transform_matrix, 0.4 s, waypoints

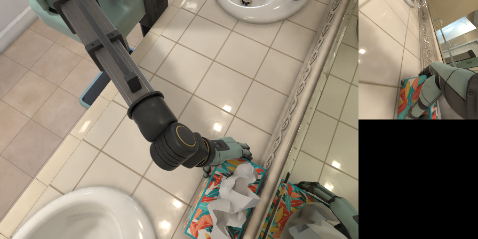R 279 725 47, 23 39 -89, -86 51 1, 96, tips 15 -12 123, 21 106 124, 4 106 125, -12 106 122. Camera 387 641 601, -27 -15 -95, -50 87 0
matrix: -0.459 -0.859 0.227 0.279 -0.763 0.512 0.394 0.725 -0.454 0.008 -0.891 0.047; gripper: 0.096; thumb: 0.015 -0.012 0.123; index: 0.021 0.106 0.124; middle: 0.004 0.106 0.125; ring: -0.012 0.106 0.122

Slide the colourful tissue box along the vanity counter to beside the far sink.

matrix: -0.454 -0.860 0.234 0.359 -0.762 0.511 0.397 0.726 -0.461 0.002 -0.888 0.046
